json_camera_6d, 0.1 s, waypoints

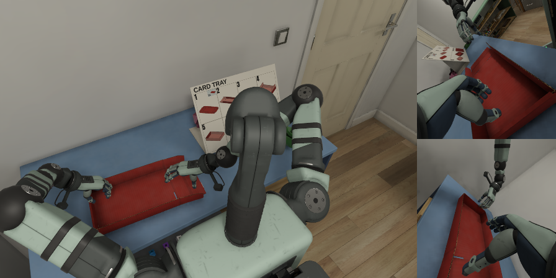R -96 152 960, -34 65 68, -94 -28 -20, 81, tips 12 -11 103, 18 89 104, 3 90 105, -11 91 102. L -375 204 960, -1 71 71, -87 35 -35, 33, tips 13 -16 104, 18 -62 105, 3 -61 105, -11 -59 102. Base. Camera 911, 0 -71 -71
{"right": {"position": [-0.096, 0.152, 0.960], "rotation": [-0.057, 0.708, -0.704, -0.940, -0.277, -0.202], "gripper": 0.081, "thumb": [0.012, -0.011, 0.103], "index": [0.018, 0.089, 0.104], "middle": [0.003, 0.090, 0.105], "ring": [-0.011, 0.091, 0.102]}, "left": {"position": [-0.375, 0.204, 0.960], "rotation": [0.494, 0.619, -0.611, -0.870, 0.346, -0.352], "gripper": 0.033, "thumb": [0.013, -0.016, 0.104], "index": [0.018, -0.062, 0.105], "middle": [0.003, -0.061, 0.105], "ring": [-0.011, -0.059, 0.102]}, "base": [0.000, 0.000, 0.000]}

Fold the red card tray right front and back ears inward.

{"right": {"position": [-0.101, 0.180, 0.953], "rotation": [-0.066, 0.707, -0.705, -0.933, -0.294, -0.207], "gripper": 0.081, "thumb": [0.012, -0.011, 0.103], "index": [0.018, 0.089, 0.104], "middle": [0.003, 0.090, 0.105], "ring": [-0.011, 0.091, 0.102]}, "left": {"position": [-0.355, 0.218, 0.988], "rotation": [0.547, 0.597, -0.587, -0.837, 0.401, -0.372], "gripper": 0.049, "thumb": [0.013, -0.009, 0.104], "index": [0.018, -0.070, 0.105], "middle": [0.003, -0.069, 0.105], "ring": [-0.010, -0.071, 0.102]}, "base": [0.000, 0.000, 0.000]}
